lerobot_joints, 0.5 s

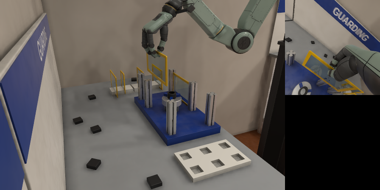R joints 9 19 115 10 -98 -13, 632 -29 306, 0 -1 -100, 99 15 0, 0, tips 20 46 149, 27 64 150, 5 65 149, -16 63 146. Torso joints 835. Base. Camera 900 873 532, -20 -89 -41, -97 23 -4
{"j1.pos": 8.6, "j2.pos": 18.6, "j3.pos": 115.5, "j4.pos": 10.0, "j5.pos": -98.0, "j6.pos": -12.5, "grip.pos": 0, "thumb_x.pos": 19.7, "thumb_y.pos": 46.1, "thumb_z.pos": 148.5, "index_x.pos": 27.4, "index_y.pos": 64.4, "index_z.pos": 150.2, "middle_x.pos": 5.1, "middle_y.pos": 64.7, "middle_z.pos": 148.8, "ring_x.pos": -15.9, "ring_y.pos": 62.9, "ring_z.pos": 145.9, "t1.pos": 834.7, "forward.pos": 0.0, "left.pos": 0.0, "turn_left.pos": 0.0}

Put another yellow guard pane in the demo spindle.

{"j1.pos": -1.1, "j2.pos": 18.2, "j3.pos": 113.1, "j4.pos": 4.7, "j5.pos": -93.9, "j6.pos": -6.4, "grip.pos": 0, "thumb_x.pos": 20.5, "thumb_y.pos": 58.9, "thumb_z.pos": 144.1, "index_x.pos": 27.1, "index_y.pos": 56.8, "index_z.pos": 147.7, "middle_x.pos": 5.2, "middle_y.pos": 64.0, "middle_z.pos": 148.3, "ring_x.pos": -16.3, "ring_y.pos": 61.5, "ring_z.pos": 145.1, "t1.pos": 834.8, "forward.pos": -0.2, "left.pos": 0.0, "turn_left.pos": 0.0}
